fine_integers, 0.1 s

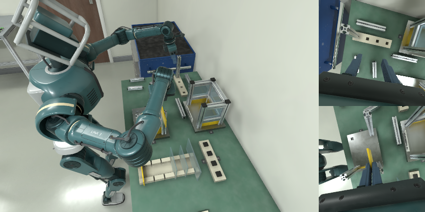R 431 -86 258, 0 34 -94, 100 -1 0, 4. L 600 284 237, 24 0 -97, -1 -100 0, 51. Base. Camera 302 -679 857, 14 67 -73, 98 -21 0
43064,-8576,25763,-20427,-20272,-3490,414,59994,28371,23726,31183,-129,3761,5088,0,0,0

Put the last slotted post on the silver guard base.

43935,-3420,25752,-20424,-20256,-3576,0,63287,32545,23829,31210,-128,3863,5088,-8,-22,-1
